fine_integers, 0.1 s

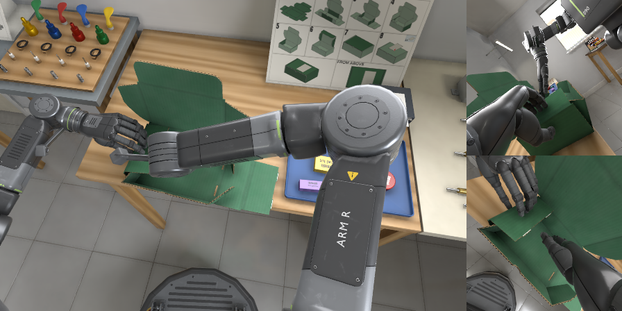R 387 -11 882, -33 0 -94, 94 -1 -33, 32, tips 62 99 77, 26 141 100, 4 152 104, -18 144 98, -40 123 85. L 478 131 879, -13 -62 -77, 16 76 -63, 40, tips 15 -19 124, 21 -75 125, 4 -74 125, -13 -75 122, -28 -76 109. Base. Camera 134 -151 1528, 46 3 -89, 4 -100 -1
38732,-1128,88212,-20483,-20287,3447,3191,6177,9939,7715,2625,14068,10030,406,15191,10362,-1776,14405,9801,-4004,12291,8519,47821,13129,87911,-2937,-28843,10278,4041,1502,-1922,12431,2093,-7482,12539,405,-7445,12496,-1266,-7457,12171,-2782,-7642,10915,0,0,0

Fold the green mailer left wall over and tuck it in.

38744,-1115,88177,-20486,-20285,3448,6944,6077,2439,12115,2125,11368,12130,406,11891,12262,-1376,12405,11501,-3504,11791,9219,47742,13127,87732,-2931,-28854,10194,3872,1523,-1993,12419,2090,-7490,12537,395,-7116,12460,-1262,-7463,12167,-2777,-7661,10914,6,-10,0
